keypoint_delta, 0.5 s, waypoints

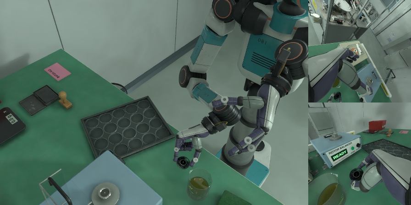R 87 799 488, -23 72 -66, -95 -2 31, 23, tips 16 13 123, 15 69 123, 7 32 75, -8 28 68, -17 31 59. L 157 482 378, -94 32 -11, -25 -44 86, 93, tips 15 10 122, 21 -103 119, 4 -105 123, -13 -106 119, -28 -101 98. Camera 866, -1 73 69, 100 1 0

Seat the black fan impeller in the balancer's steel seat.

R409424461480500505509501498t501506499i500495499m500501501r500501500l500501504 L498500500500501501498501501
